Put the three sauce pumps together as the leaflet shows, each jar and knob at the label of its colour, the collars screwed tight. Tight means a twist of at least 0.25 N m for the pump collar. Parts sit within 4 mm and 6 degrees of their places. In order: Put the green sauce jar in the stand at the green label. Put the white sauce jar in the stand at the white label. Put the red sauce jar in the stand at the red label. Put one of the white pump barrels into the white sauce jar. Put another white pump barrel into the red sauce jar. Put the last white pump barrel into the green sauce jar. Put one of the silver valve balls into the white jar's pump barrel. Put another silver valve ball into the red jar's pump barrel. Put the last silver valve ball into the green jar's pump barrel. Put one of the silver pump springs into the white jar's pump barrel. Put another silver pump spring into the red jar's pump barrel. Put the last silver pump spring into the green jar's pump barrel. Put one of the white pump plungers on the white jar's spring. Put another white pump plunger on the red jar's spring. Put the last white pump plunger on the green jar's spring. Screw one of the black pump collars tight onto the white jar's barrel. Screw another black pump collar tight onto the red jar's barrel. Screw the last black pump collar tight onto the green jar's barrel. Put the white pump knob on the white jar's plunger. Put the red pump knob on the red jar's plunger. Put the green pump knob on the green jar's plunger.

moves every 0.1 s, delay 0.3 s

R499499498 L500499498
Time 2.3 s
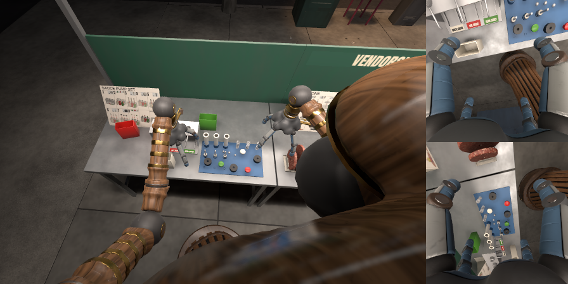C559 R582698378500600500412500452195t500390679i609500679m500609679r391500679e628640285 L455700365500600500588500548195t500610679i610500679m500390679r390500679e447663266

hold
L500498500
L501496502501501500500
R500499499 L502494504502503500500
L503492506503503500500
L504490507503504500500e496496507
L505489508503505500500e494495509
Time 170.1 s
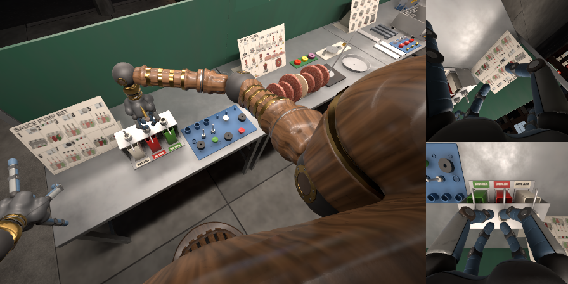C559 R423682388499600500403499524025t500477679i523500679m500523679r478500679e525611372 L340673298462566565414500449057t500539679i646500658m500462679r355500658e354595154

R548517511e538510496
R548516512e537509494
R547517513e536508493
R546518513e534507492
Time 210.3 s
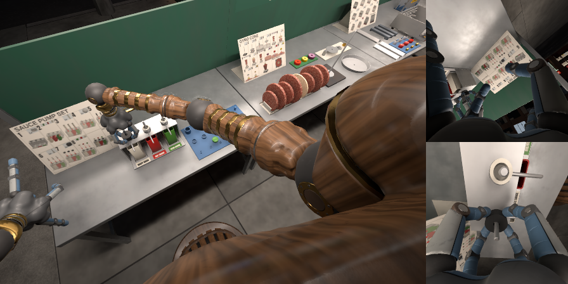C559 R391697379500600499484499401045t500468678i530500679m501532679r466501679e492622351 L341673298462566565414500449057t500539679i646500658m500462679r355500658e355595154

R502499502501548500500m497485493r518496493
R503499502500549500500e494501494
R503499502500549500500
R503499502501548500500
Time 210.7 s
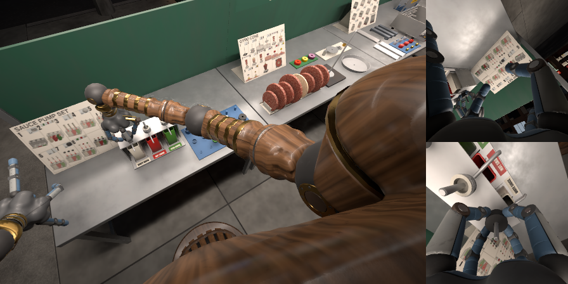C559 R391697379500600500421500439045t500468678i530500679m501532679r466501679e491625347 L341674299462566565414500449057t500539679i646500658m500462679r355500658e355595154

R503499502501548499500i485501493m496484493r517495493
R504499502500548499500
R504499502500548500500
R504499502501548500500
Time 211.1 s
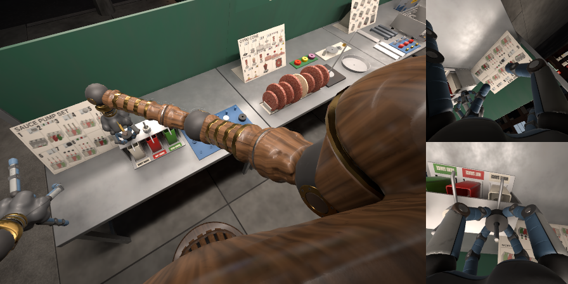C559 R391697379500600500402500519045t500468678i531500679m502533679r466501679e490628344 L341674299462566565414500449057t500539679i646500658m500462679r355500658e355596154

R504499501501548499500e494500495
R504499501500549499500
R505498501500548500500i484502493m494484493
R505498501500546500500
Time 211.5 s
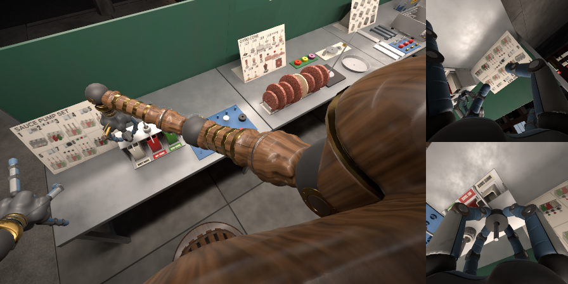C559 R391697379500600500442500581045t500468678i531500679m502532679r467501679e489631340 L341674299462566565414500449057t500539679i646500658m500462679r355500658e355596154

R505498500500545499500
R505498500501546499500
R504498500501547499500
R504498499500547500500m494487494r516497493
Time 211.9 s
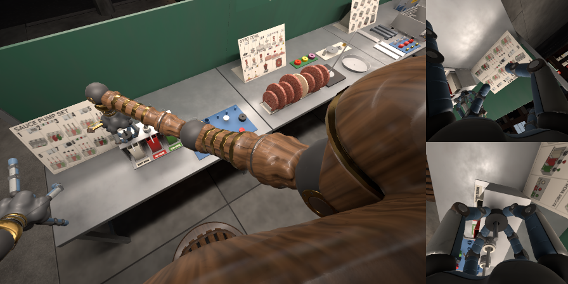C559 R391697379499600499511501599045t500466679i531499679m501531678r467499679e487633337 L341673298462566565414500449057t500539679i646500658m500462679r355500658e355595154

R504498499500548500500
R504498499501548499500
R503498498501548499500
R503498498500546500500t500509496i488502494m498491495r514500494
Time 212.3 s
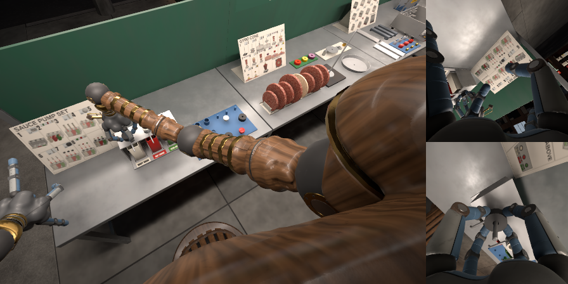C559 R391697379499600499569501573045t500466679i531499679m500530678r467498680e485634332 L341673298462566565414500449057t500539679i646500658m500462679r355500658e355595154

R503498498500529500500t500503499i496501498m500496498r506500498
R502499498t500499500i501500500m501500500r500501500
R501499499501501499500t500499500i501500500m500501500r499500500
R501499499501497499500t500499500i502500500m500502500r499500500
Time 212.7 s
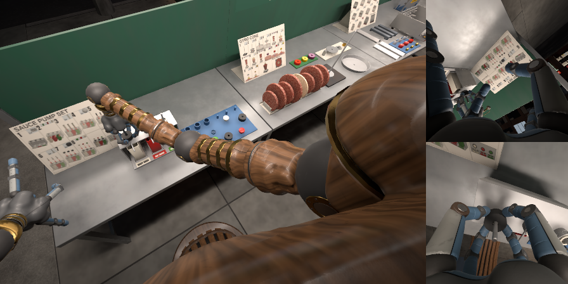C559 R391697379499600499600501502045t500465679i530499679m499530678r465497680e483636328 L341673298462566565414500449057t500539679i646500658m500462679r355500658e355595154

R501499499500480500500t500498500i502500500m500503500r498500500
R501499499500461500500t500495500i506501500m500506500r494501500
R501499499500453500500t500494499i510501499m500508500r495502499
R501498499500452500500i508501499
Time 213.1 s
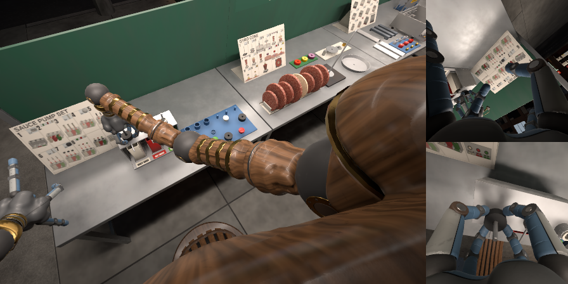C559 R391697379500600500600500504049t500463679i533499679m499532678r464497680e482636327 L341673299462566565414500449057t500539679i646500658m500462679r355500658e355595154

R502498500500452501500t500500499i504500500e504494512
R502498500499452501500t500502500
R502498500499452500500r500501500
R501498499500452500500i499500500
